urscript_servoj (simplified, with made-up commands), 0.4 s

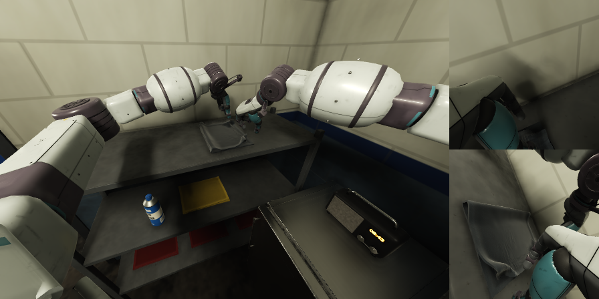R joints 109 17 -90 90 77 -53 -3, 729 197 1276, 41 -8 -91, 25 97 2, 26, tips 21 26 153, 22 91 155, 8 54 93. L joints 101 53 -81 88 56 -76 83, 851 364 1279, 23 -21 -95, -75 -65 -4, 26, tips 21 -26 153, 22 -91 154, 9 -54 93. Torso joints 562. Head 25 33. Camera 117 37 1563, 76 35 -54, 42 -91 0
right: servoj([1.8953, 0.2915, -1.5736, 1.5702, 1.3482, -0.9314, -0.0556])
right: rq_move(198)
right: set_thumb([0.021, 0.026, 0.153])
right: set_index([0.022, 0.091, 0.155])
right: set_middle([0.008, 0.054, 0.093])
left: servoj([1.7560, 0.9222, -1.4061, 1.5342, 0.9811, -1.3289, 1.4457])
left: rq_move(199)
left: set_thumb([0.021, -0.026, 0.153])
left: set_index([0.022, -0.091, 0.154])
left: set_middle([0.009, -0.054, 0.093])
set_torso([0.562])
set_head([0.4357, 0.5758])

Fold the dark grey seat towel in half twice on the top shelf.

right: servoj([1.8988, 0.2998, -1.5697, 1.5758, 1.3547, -0.9381, -0.0608])
right: rq_move(199)
right: set_thumb([0.021, 0.025, 0.153])
right: set_middle([0.008, 0.055, 0.093])
left: servoj([1.7601, 0.9317, -1.4014, 1.5470, 0.9869, -1.3389, 1.4437])
left: set_thumb([0.021, -0.025, 0.153])
